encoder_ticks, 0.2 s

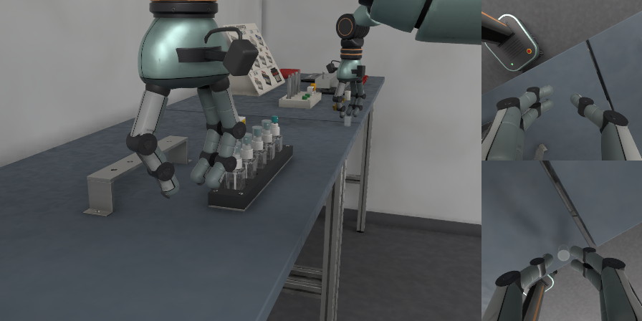R joints -14 57 53 71 -59 92, 258 -686 893, 0 0 -100, -61 -79 0, 26, tips 0 -22 146, 12 21 147, -12 21 147. L joints 2 22 107 23 -108 -120, 421 332 1013, 0 0 -100, 60 80 0, 26, tips 0 22 146, 12 -21 146, -12 -21 147. Torso joints 925. Base. Camera 283 778 1164, 18 -94 -28, -98 -19 0
1891,2695,2651,2856,1373,3090,26,0,-22,146,12,21,147,-12,21,147,2072,2296,3263,2310,824,677,26,0,22,146,12,-21,146,-12,-21,147,925,0,0,2048

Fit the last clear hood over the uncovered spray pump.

1928,2668,2607,2828,1376,3063,26,0,-22,145,12,21,146,-12,21,146,2072,2296,3263,2310,824,678,26,0,22,145,12,-21,146,-12,-21,147,925,0,0,2048
